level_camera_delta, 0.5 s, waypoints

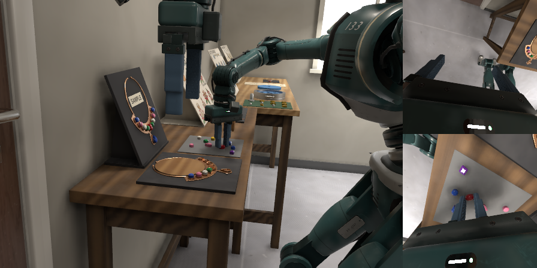R 78 328 1097, 0 100 0, -87 1 -50, 19. L -20 86 502, 0 100 0, 16 0 99, 110. Base. Camera 349, 1 26 96, 100 -4 0

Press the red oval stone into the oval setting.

R499482496500502500490 L500500500
